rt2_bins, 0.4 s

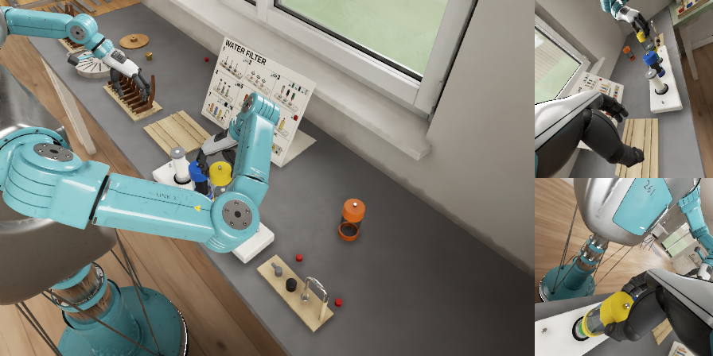R 408 -185 218, -1 0 -100, -58 81 0, 49, tips 16 12 124, 23 77 126, 6 76 125. L 422 252 234, 0 0 -100, -58 82 0, 62, tips 15 -8 125, 24 -85 126, 6 -85 126. Base. Camera 2 -773 948, 48 49 -73, 71 -70 0

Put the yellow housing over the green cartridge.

0 128 128 120 128 128 128 164 127 129 127 128 128 128 128 129 129 128 128 128 128 128 128 89 128 128 128 128 128 128 128 128 128 128 128 128
